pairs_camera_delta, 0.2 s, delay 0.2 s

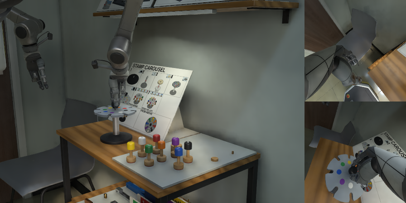R -140 5 1297, 1 97 22, -13 -22 97, 19, tips 16 33 134, 26 69 136, 7 67 135, -11 46 60. L -466 -78 1453, 38 91 -14, 36 -29 -89, 49, tips 13 -18 134, 26 -84 136, 7 -84 136, -11 -43 72. Base. Camera 1238, -1 -98 -22

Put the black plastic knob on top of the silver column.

R: position x=+1 y=+5 z=+1 grip=-15 thumb thumb_x=+1 thumb_y=+18 thumb_z=-6 index index_x=-1 index_y=-12 index_z=-4 middle middle_x=+0 middle_y=-5 middle_z=-2 ring ring_x=+0 ring_y=-1 ring_z=+1 | L: position x=+0 y=+0 z=+0 grip=-1 thumb thumb_x=+0 thumb_y=+0 thumb_z=+0 index index_x=+1 index_y=+0 index_z=+0 middle middle_x=+0 middle_y=+0 middle_z=+0 ring ring_x=+0 ring_y=+0 ring_z=+0 | base forward=+0 left=+0 turn_left=+0.0
